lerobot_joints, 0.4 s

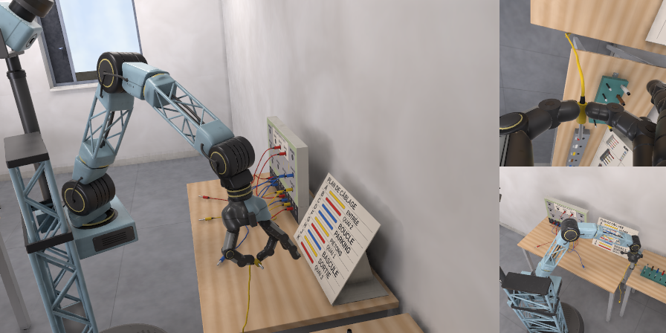R joints 56 28 -18 90 12 54 -66, 338 -684 290, 8 -14 -99, 98 -18 11, 6, tips 0 -16 158, 30 96 176, 0 13 161, -30 96 176. Torso joints 471. Base. Camera -82 -1439 888, 45 81 -37, 86 -51 -7
{"j1.pos": 55.7, "j2.pos": 27.8, "j3.pos": -17.6, "j4.pos": 90.4, "j5.pos": 12.2, "j6.pos": 54.3, "j7.pos": -66.4, "grip.pos": 4, "thumb_x.pos": 0.0, "thumb_y.pos": -15.9, "thumb_z.pos": 158.5, "index_x.pos": 30.3, "index_y.pos": 95.6, "index_z.pos": 175.8, "middle_x.pos": 0.0, "middle_y.pos": 13.2, "middle_z.pos": 160.8, "ring_x.pos": -30.3, "ring_y.pos": 95.6, "ring_z.pos": 176.3, "t1.pos": 470.6, "forward.pos": 0.0, "left.pos": 0.0, "turn_left.pos": 0.0}

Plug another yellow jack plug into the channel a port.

{"j1.pos": 55.8, "j2.pos": 27.8, "j3.pos": -17.6, "j4.pos": 90.4, "j5.pos": 12.2, "j6.pos": 54.4, "j7.pos": -66.5, "grip.pos": 0, "thumb_x.pos": 0.0, "thumb_y.pos": -2.5, "thumb_z.pos": 149.9, "index_x.pos": 30.3, "index_y.pos": 95.5, "index_z.pos": 175.9, "middle_x.pos": 0.0, "middle_y.pos": -7.3, "middle_z.pos": 148.2, "ring_x.pos": -30.3, "ring_y.pos": 95.9, "ring_z.pos": 176.2, "t1.pos": 470.6, "forward.pos": 0.0, "left.pos": 0.0, "turn_left.pos": 0.0}
